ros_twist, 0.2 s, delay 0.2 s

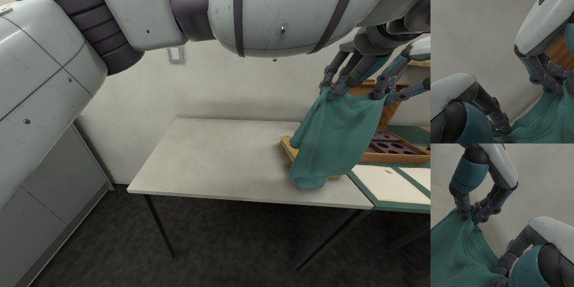R 655 -418 333, 34 -3 -94, 79 55 27, 0, tips 27 52 152, 30 73 154, 5 57 153. L 663 -280 338, 35 -2 -94, -91 23 -34, 0, tips 22 -51 151, 32 -70 155, 6 -67 154. Base. Head 3 35. Camera 266 5 443, 82 4 -57, 5 -100 0

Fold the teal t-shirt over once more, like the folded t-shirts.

right_twist: {linear: {x: 0.009, y: 0.065, z: 0.073}, angular: {x: -0.04, y: 0.00, z: -0.11}}
right_gripper: {position: 0.000}
right_thumb: {thumb_x: 0.000, thumb_y: 0.000, thumb_z: 0.000}
right_index: {index_x: 0.000, index_y: 0.000, index_z: 0.000}
right_middle: {middle_x: 0.000, middle_y: 0.000, middle_z: 0.000}
left_twist: {linear: {x: 0.028, y: 0.063, z: 0.074}, angular: {x: 0.01, y: 0.00, z: -0.14}}
left_gripper: {position: 0.000}
left_thumb: {thumb_x: 0.000, thumb_y: 0.000, thumb_z: 0.000}
left_index: {index_x: 0.000, index_y: 0.000, index_z: 0.000}
left_middle: {middle_x: 0.000, middle_y: 0.000, middle_z: 0.000}
cmd_vel: {linear: {x: 0.000, y: 0.000}, angular: {z: 0.00}}
head: {pan: 0.00, tilt: 0.00}
